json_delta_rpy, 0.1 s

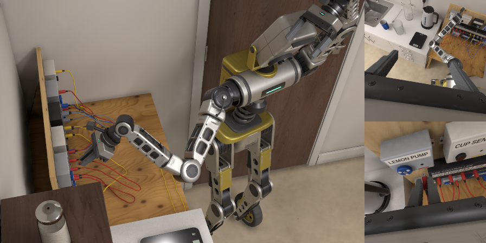R -2 -755 284, -21 -69 -70, -96 30 0, 12. L 273 -103 735, 4 -75 -67, -99 6 -12, 110. Base. Camera 1101 -1117 1646, -57 40 -71, 54 84 5

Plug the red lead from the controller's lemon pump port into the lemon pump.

{"right": {"position": {"x": -1.0, "y": -4.5, "z": -1.0}, "grip": 0.00}}
